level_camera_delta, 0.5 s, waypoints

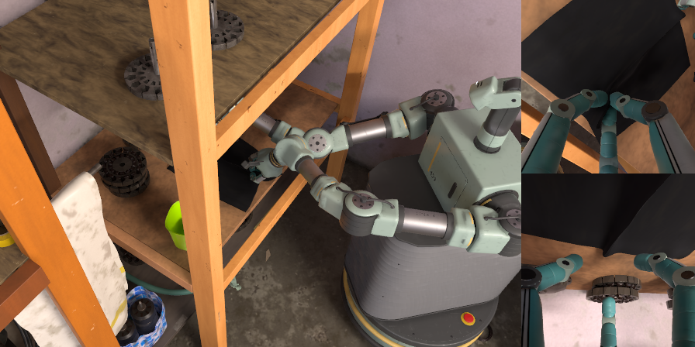R -176 1281 1207, -53 82 21, -70 -29 -65, 66, tips 0 -41 147, 36 21 146, -35 21 147. L 22 1275 1049, -42 84 35, -64 -54 54, 4, tips 0 10 148, 10 -3 147, -8 -3 147. Camera 1920, 2 77 63, 100 -3 0

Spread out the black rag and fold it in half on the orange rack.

R497507500500501499498t500500500i499499500m500499500 L500501500500500500521t500475484i472513478m529516476
